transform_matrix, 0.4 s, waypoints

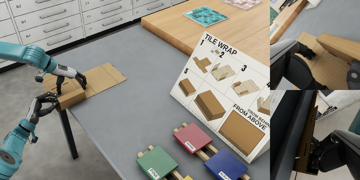R 477 -50 32, 96 -28 10, 21 87 45, 0, tips 7 40 124, 21 47 124, 5 55 125. L 560 -2 16, 3 -1 -100, -95 32 -3, 94, tips 16 8 123, 21 -101 125, 4 -101 125. Base. Camera 275 -834 775, 45 59 -68, 79 -61 0
right matrix: 0.213 0.206 0.955 0.477 0.411 0.868 -0.278 -0.050 -0.887 0.452 0.100 0.032; gripper: 0.000; thumb: 0.007 0.040 0.124; index: 0.021 0.047 0.124; middle: 0.005 0.055 0.125
left matrix: -0.316 -0.949 0.026 0.560 -0.949 0.315 -0.012 -0.002 0.003 -0.029 -1.000 0.016; gripper: 0.094; thumb: 0.016 0.008 0.123; index: 0.021 -0.101 0.125; middle: 0.004 -0.101 0.125
base: 0.000 0.000 0.000

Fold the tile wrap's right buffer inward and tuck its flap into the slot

right matrix: 0.217 0.213 0.953 0.478 0.409 0.866 -0.287 -0.048 -0.887 0.451 0.101 0.025; thumb: 0.020 0.078 0.103; index: 0.018 0.028 0.113; middle: 0.004 0.043 0.119
left matrix: -0.312 -0.949 0.040 0.559 -0.950 0.311 -0.013 0.000 0.000 -0.042 -0.999 0.008; gripper: 0.090; thumb: 0.019 0.004 0.124; middle: 0.004 -0.102 0.125
